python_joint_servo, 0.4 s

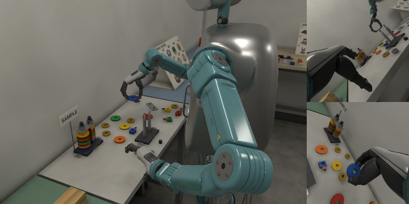R joints 30 30 -32 121 29 -85 23, 462 -148 149, 1 1 -100, 92 38 2, 46, tips 15 12 125, 21 73 125, 4 74 125. L joints -52 60 -6 125 53 24 -22, 274 250 82, 55 -33 -77, -66 40 -64, 96, tips 15 12 123, 21 -106 124, 4 -106 125. Torso joints 353. Base. Camera -36 970 710, 30 -85 -44, -94 -33 0
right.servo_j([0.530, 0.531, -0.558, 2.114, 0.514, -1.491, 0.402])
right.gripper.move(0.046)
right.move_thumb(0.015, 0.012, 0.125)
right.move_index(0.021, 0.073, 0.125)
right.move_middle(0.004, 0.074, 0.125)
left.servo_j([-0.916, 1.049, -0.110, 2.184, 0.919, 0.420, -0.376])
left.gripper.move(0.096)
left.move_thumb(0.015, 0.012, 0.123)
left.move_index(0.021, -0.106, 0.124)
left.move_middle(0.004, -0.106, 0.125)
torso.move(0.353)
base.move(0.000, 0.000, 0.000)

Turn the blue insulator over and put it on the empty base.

right.servo_j([0.552, 0.358, -0.718, 2.279, 0.274, -1.763, 0.627])
right.gripper.move(0.021)
right.move_thumb(0.016, 0.029, 0.123)
right.move_index(0.021, 0.062, 0.124)
right.move_middle(0.004, 0.066, 0.124)
